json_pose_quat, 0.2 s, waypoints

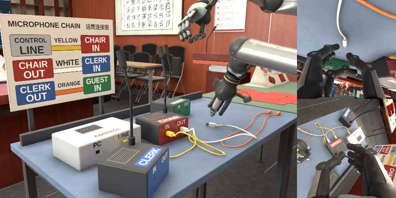R 746 -29 1139, 33 57 -75, 77 30 57, 5, tips 0 -12 145, 23 10 147, 0 10 147, -23 10 147. L 639 -86 850, 32 -34 -88, 42 89 -19, 28, tips 0 8 144, 23 -26 147, 0 -37 147, -23 19 112. Base. Camera 728 959 1135, 16 -96 -22, -99 -17 0
{"right": {"position": [0.746, -0.029, 1.139], "rotation": [0.001, -0.475, -0.806, -0.354], "gripper": 0.005, "thumb": [0.000, -0.012, 0.145], "index": [0.023, 0.010, 0.147], "middle": [0.000, 0.010, 0.147], "ring": [-0.023, 0.010, 0.147]}, "left": {"position": [0.639, -0.086, 0.850], "rotation": [0.197, 0.193, 0.951, -0.138], "gripper": 0.028, "thumb": [0.000, 0.008, 0.144], "index": [0.023, -0.026, 0.147], "middle": [0.000, -0.037, 0.147], "ring": [-0.023, 0.019, 0.112]}, "base": [0.000, 0.000, 0.000]}

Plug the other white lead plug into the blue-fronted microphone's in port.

{"right": {"gripper": 0.004, "thumb": [0.000, -0.013, 0.145]}, "left": {"position": [0.638, -0.088, 0.830], "rotation": [0.193, 0.188, 0.952, -0.145], "thumb": [0.000, 0.009, 0.144]}}
